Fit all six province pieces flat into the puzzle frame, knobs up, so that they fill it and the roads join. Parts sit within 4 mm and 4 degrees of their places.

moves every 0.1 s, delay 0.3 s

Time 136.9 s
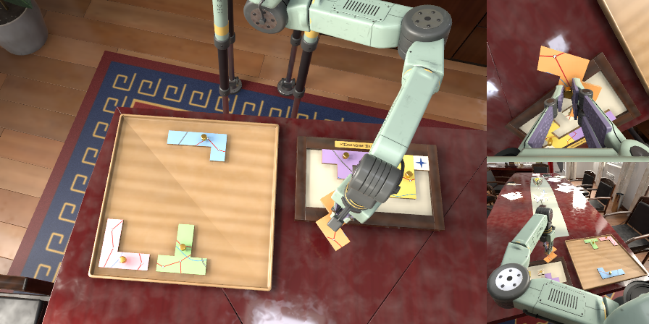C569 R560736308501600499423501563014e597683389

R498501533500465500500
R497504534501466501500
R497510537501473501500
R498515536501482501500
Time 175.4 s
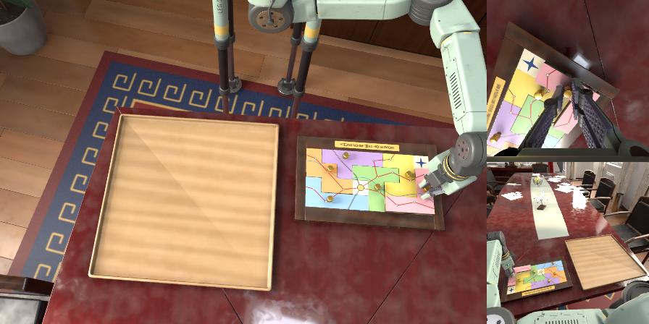C569 R617749326500600500545501411014e606684416

R501500499500501500500
R502501499
hold
R501501500
R501502500
hold
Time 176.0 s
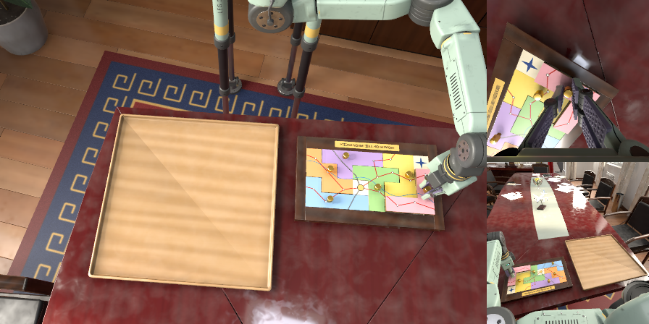C569 R618749326500600501545501410014e606684416

R500502500
R500502500
hold
hold
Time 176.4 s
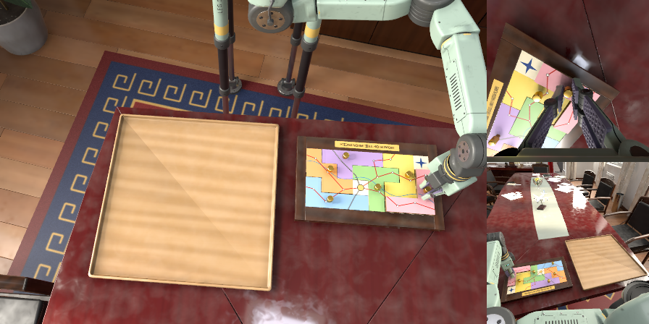C569 R618750326500600500545501411014e606685416

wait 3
R499501501
R498501502
R498501501500499500500
R499500501
hold
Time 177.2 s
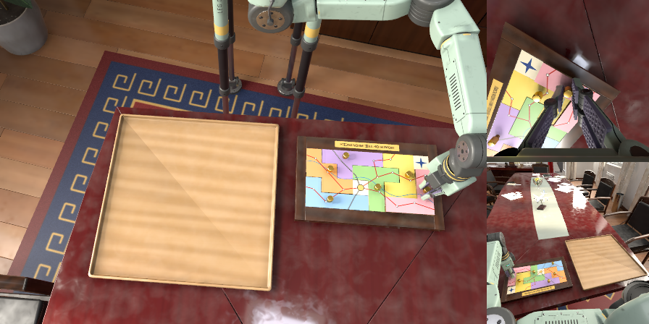C569 R618750326500600500545501411014e606685416

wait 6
R500502501
R500503500
R500503500
R500502500500501500500
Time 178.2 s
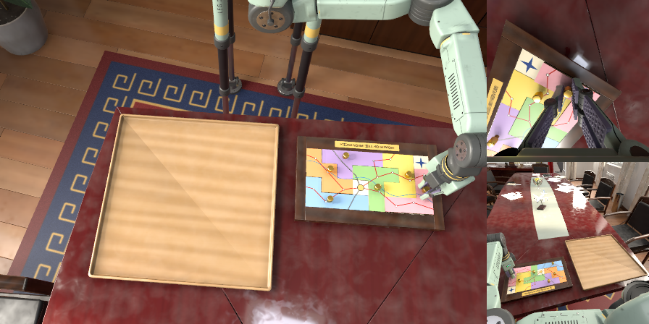C569 R617751326500600500545500411014e607685416

hold
R501501500
hold
R500500500
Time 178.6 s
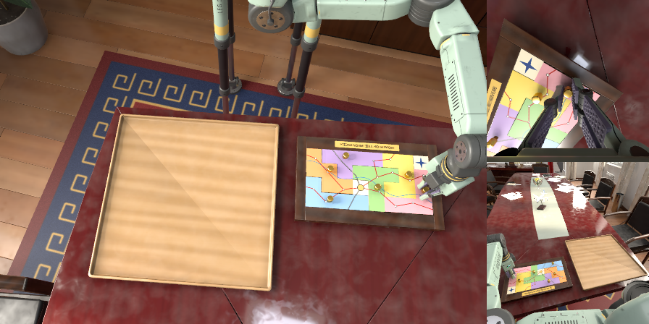C569 R617752326499600500545500411014e607685416

hold
hold
R500500500500500500514
R500500500500500500510
hold
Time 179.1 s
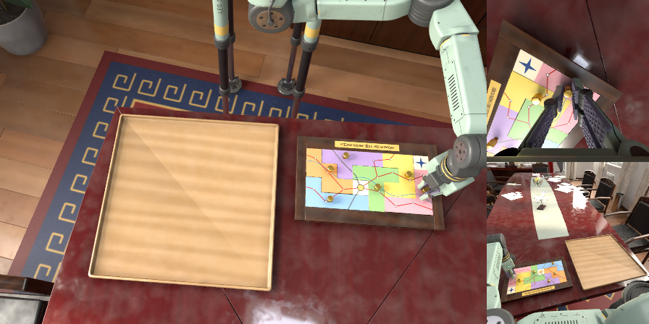C569 R617752326500600500545500411014e607686416

hold
R500496500
R500489500
R500476500
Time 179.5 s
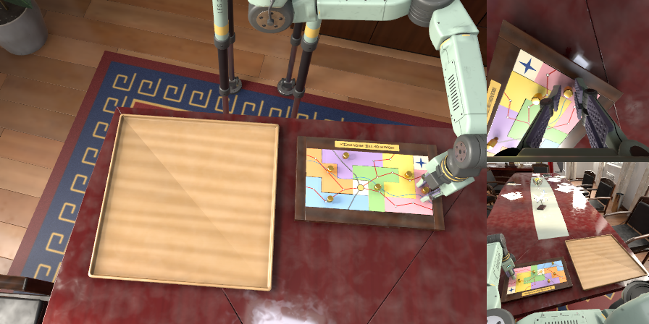C569 R617752326499600500545500411024e607686416

R500461501
R497453504500500500536e495480504
R492453507e495481506
R489462510
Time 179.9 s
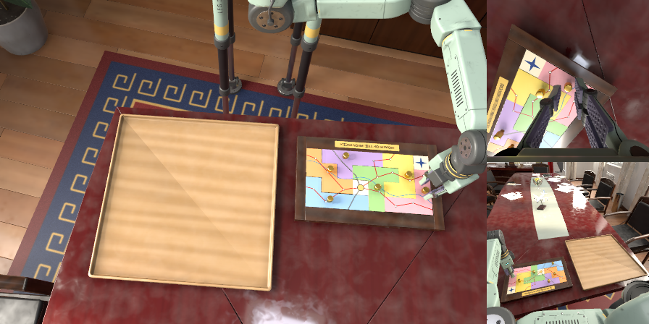C569 R617745326500600500545500411024e606683416

R488470513
R489481513
R491490509
R495496505
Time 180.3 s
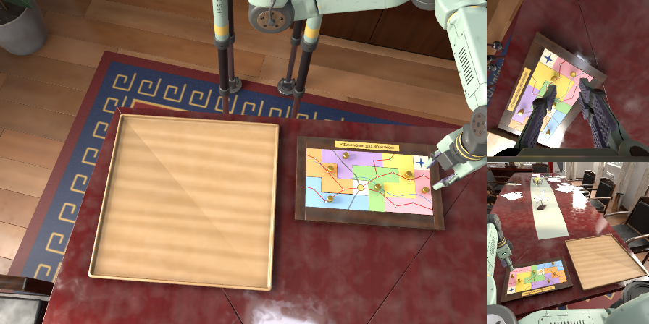C569 R614726330500600500545500411044e604675419

R497499502
R499500501
hold
hold
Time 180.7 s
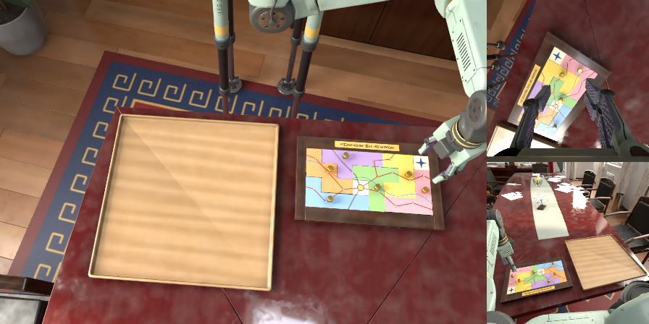C569 R611722333500600500545500411060e603671423

hold
hold
hold
hold
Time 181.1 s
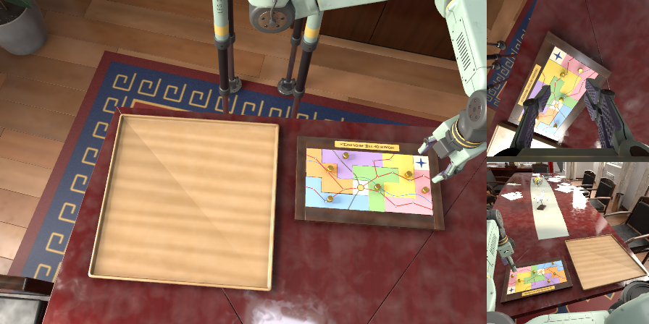C569 R611722334499600500545500411060e603671423

hold
hold
hold
hold
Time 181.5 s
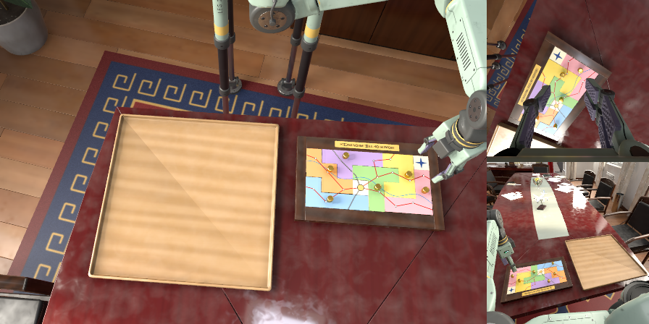C569 R611722334499600500545500411060e603671423

done
